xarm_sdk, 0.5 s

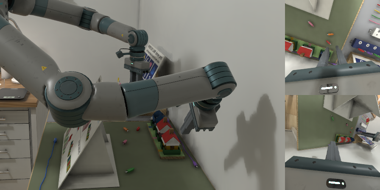R 690 -317 1021, -5 65 -76, -5 75 65, 0. L 622 228 952, 1 0 -100, -46 89 0, 28. Base. Camera 393 -1230 1412, 17 94 -29, 99 -16 5
right.set_servo_cartesian([690.5, -317.0, 1021.4, 139.2, 0.0, -176.0])
right.set_gripper_position(0)
left.set_servo_cartesian([621.7, 228.3, 952.3, -179.7, 0.2, -152.7])
left.set_gripper_position(186)
base.move(0.0, 0.0, 0.0)

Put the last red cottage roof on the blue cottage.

right.set_servo_cartesian([690.5, -316.8, 1021.4, 139.2, 0.0, -176.0])
left.set_servo_cartesian([560.8, 310.2, 953.7, -179.8, 0.0, -134.2])
base.move(0.0, -0.1, 0.0)
